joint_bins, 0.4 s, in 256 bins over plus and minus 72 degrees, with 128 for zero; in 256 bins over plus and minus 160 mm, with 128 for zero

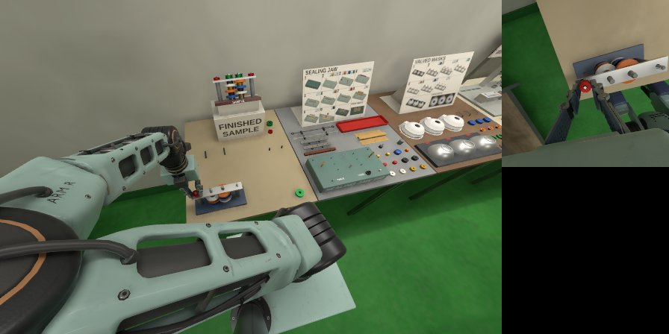R joints -102 48 -74 126 59 56 172, 302 262 130, -1 0 -100, 0 -100 0, 26. Torso joints 381. Base. Camera -11 119 705, 54 -13 -83, -23 -97 0

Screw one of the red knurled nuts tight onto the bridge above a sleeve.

133 119 137 127 118 119 83 68 128 128 128 128
